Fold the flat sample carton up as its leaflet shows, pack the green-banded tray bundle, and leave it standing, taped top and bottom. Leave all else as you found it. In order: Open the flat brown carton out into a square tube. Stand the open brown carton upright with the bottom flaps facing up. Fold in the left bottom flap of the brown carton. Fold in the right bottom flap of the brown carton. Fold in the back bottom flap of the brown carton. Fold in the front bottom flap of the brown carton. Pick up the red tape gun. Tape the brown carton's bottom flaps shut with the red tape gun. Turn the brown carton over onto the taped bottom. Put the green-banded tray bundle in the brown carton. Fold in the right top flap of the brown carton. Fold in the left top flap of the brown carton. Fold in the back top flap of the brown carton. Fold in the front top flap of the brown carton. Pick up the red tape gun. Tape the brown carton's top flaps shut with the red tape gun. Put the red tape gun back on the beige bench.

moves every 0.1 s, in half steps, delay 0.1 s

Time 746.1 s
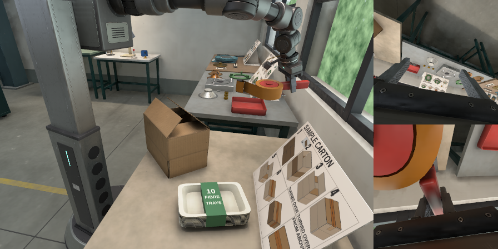C527 R611573481536592518484487598022e537492435 L413539620552585494505504600110e317483628

R456472607525468490500 L561570453498532484500
R453470609523468490500 L561570453498532482500e539566504
R447468608523468490500 L559570454498532482500e536562501
R441464608524466488500 L556570455498532482500
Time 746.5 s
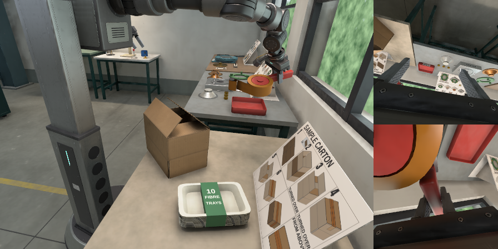C527 R604568502537584540462474589022e535492432 L426552611558579481527504596110e325496629

R435462606524468488500 L554570450498530482500
R434460603522468487500 L551568445499530480500
R432460598522470487500 L536552456499522485500
R428458596523470485500 L518526477499512491500
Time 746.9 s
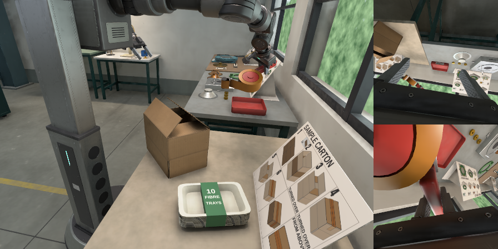C527 R592561523534572560442466574022e535493431 L436566601561572467546501589110e333508627

R424456597523470485500
R421456594523472485500
R417456592523472485500
R415456591523474485500
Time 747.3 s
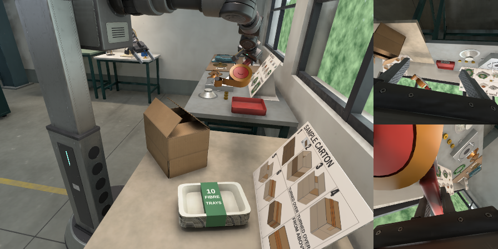C527 R578553542529558577426463556022e536492433 L437568599562570465549500587110e333509627

R414458589524474483500
R417458586524474483500
R415458581524476483500
R412458577526476482500
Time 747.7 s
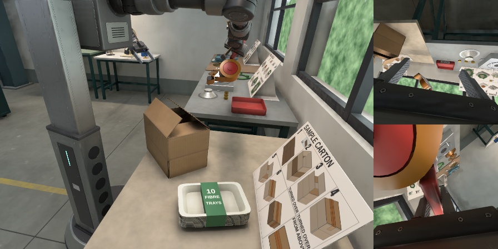C527 R562546559520541589414465536022e539491441 L438568599562570465549500587110e333509627

R407458573526478482500
R405456573526478482500
R401454571526478482500
R398458568529480481500e515522572
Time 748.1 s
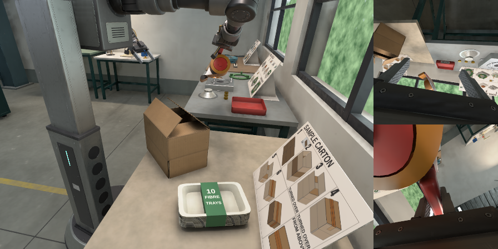C527 R545537574511522597406471517022e543492453 L437568599562570465549500587110e333509627

R394458562529480481500e511530575
R394458557529482481500e509532576
R396456552529482481500e505530581
R397460550531484482500e502536584
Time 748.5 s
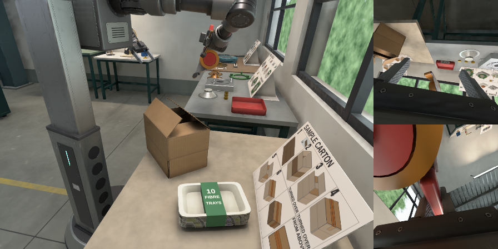C527 R525530586500502600401483500022e545498468 L438568599562570465549500587110e333509627

R396460547531484482500e495540590
R396462546531484482500e490540591
R393460544533486483500e485542595
R389458543533486483500e477544596
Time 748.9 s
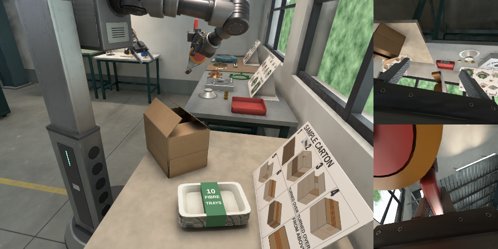C527 R505522596488481597401497487022e544506486 L437568599562570465549500587110e333509627

R410466532525490486500e480534574
R453480516e490514537
R487494501503498497500
hold
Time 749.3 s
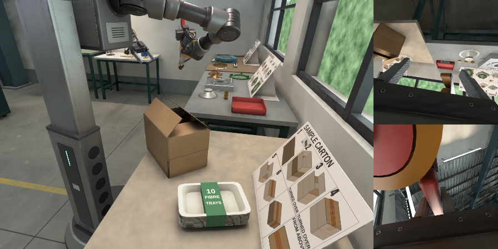C527 R491517602481469593402507482022e541511496 L437568600562570465549500587110e333509627

R501498496501500498500
hold
R499498502501500498500
R497498501501500498500
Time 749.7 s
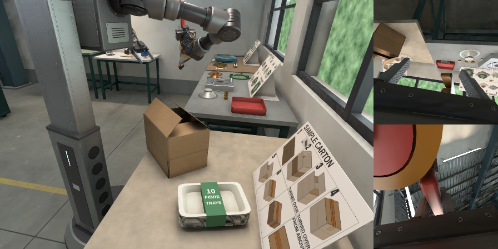C527 R491517601480469593402507482022e541511496 L438568599562570465549500587110e333509627

hold
R499498497501500498500
hold
L499498497
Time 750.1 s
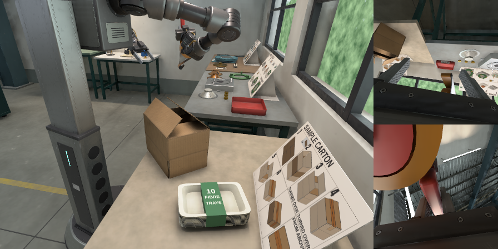C527 R491517601480469593402508482022e541511496 L437568599562570465549500587110e333509627

hold
hold
hold
hold
hold
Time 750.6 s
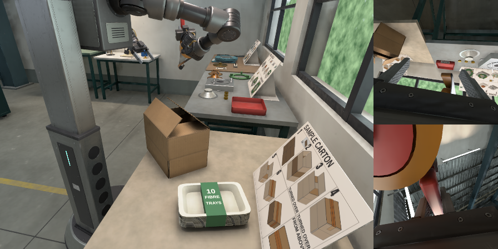C527 R491517601480469593402508482022e541511496 L437568599562570465549500587110e333509627

B500500496
B499500488
B499500479
R501498496 B498500470
R504498495 L504498495 B498500463
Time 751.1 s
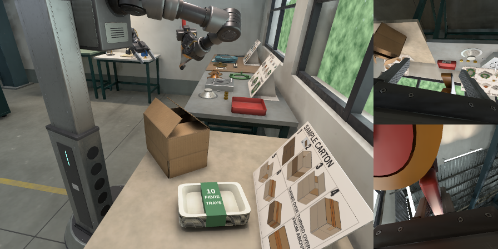C527 R495517597484469594401508486022e541511487 L442568597561570463553500585110e340509630

B497500455
B497500449
R499496497 B496500442
R499496497 B496500435
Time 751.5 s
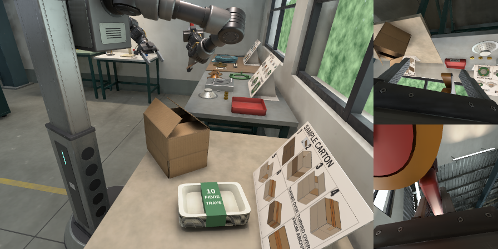C527 R509517579497469595400508499022e538511462 L456567587555570455564500577110e361509633

B495500430
L501500496 B495500425
R500498496 B495500423
B495500419
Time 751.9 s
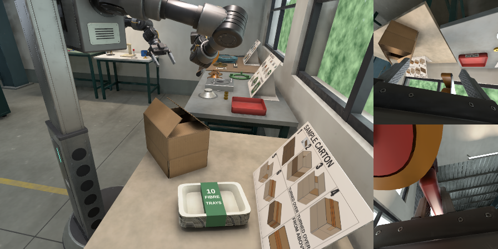C527 R524517549517469594402508520022e528511428 L474568568544570444579500562110e392510633

B495500417
B495500414
B494500414
B494500415
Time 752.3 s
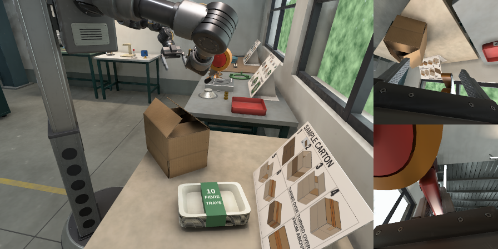C527 R533517512539469587410508543022e507511393 L489568542529570435591500541110e426510626

B495500416
B495500418
B495500421
B495500424
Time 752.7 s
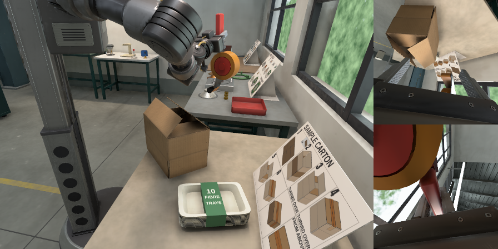C527 R533517473559469575424508564022e479511365 L497568513512571430598500517110e456510610

B495500428
L497498501 B495500434
B496500440
R499496504 B497500446
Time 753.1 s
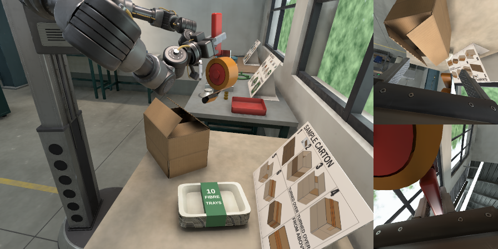C527 R525517441573469561438508578022e451511347 L499568488498571429600500497110e478509592

B497500453
L500500504 B497500461
R500498504 B498500468
B498500476
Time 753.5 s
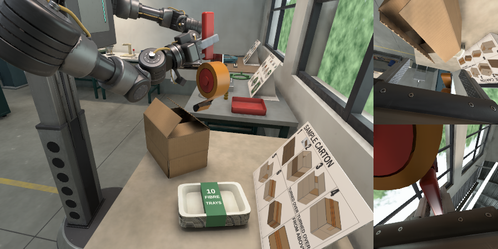C527 R517517422581469551449508586022e433511339 L497568472488571430599500484110e489509579

R500498504 B499500484
L500500504
L500500504
hold
